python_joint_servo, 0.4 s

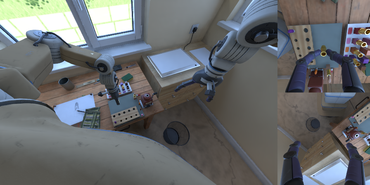R joints 109 11 -100 93 -83 17 81, 390 -123 298, 0 0 -100, 0 100 0, 126, tips 0 -74 146, 0 74 147. L joints 80 42 -109 113 -69 -17 23, 304 277 98, -1 0 -100, 73 69 0, 11, tips 0 13 146, 0 -14 147. Torso joints 569. Base. Camera 83 27 675, 50 20 -84, 37 -93 0
right.servo_j([1.894, 0.195, -1.748, 1.617, -1.443, 0.301, 1.414])
right.gripper.move(0.126)
right.move_thumb(0.000, -0.074, 0.146)
right.move_index(0.000, 0.074, 0.147)
left.servo_j([1.388, 0.726, -1.895, 1.971, -1.208, -0.304, 0.402])
left.gripper.move(0.011)
left.move_thumb(0.000, 0.013, 0.146)
left.move_index(0.000, -0.014, 0.147)
torso.move(0.569)
base.move(0.000, 0.000, 0.000)

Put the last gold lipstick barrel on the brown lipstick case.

right.servo_j([1.894, 0.195, -1.748, 1.618, -1.443, 0.301, 1.414])
left.servo_j([1.412, 0.649, -1.867, 1.694, -1.194, -0.185, 0.220])
left.gripper.move(0.000)
left.move_thumb(0.000, 0.008, 0.144)
left.move_index(0.000, -0.007, 0.144)
